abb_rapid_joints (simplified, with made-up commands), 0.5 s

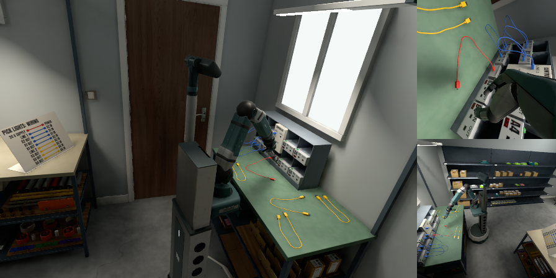R joints -18 15 119 5 -62, 576 142 183, 46 -41 -79, 43 88 -21, 21, tips 15 22 124, 15 72 125, 6 43 74. Torso joints 637. Base. Camera -506 -832 918, 44 79 -41, 89 -45 10
MoveAbsJ [-17.8,14.9,119.0,5.3,-62.1], v10, fine, tool0;
g_MoveTo 21.0;
Set_thumb [15.0,21.6,124.0];
Set_index [15.3,71.8,125.3];
Set_middle [6.4,43.4,74.0];
Set_torso [637.2];
Set_base [0.0,0.0,0.0];

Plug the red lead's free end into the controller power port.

MoveAbsJ [-18.8,26.1,116.6,-6.8,-38.4], v200, fine, tool0;
g_MoveTo 21.2;
Set_thumb [15.1,21.4,124.0];
Set_index [15.3,71.9,125.2];
Set_base [-0.1,0.0,0.0];
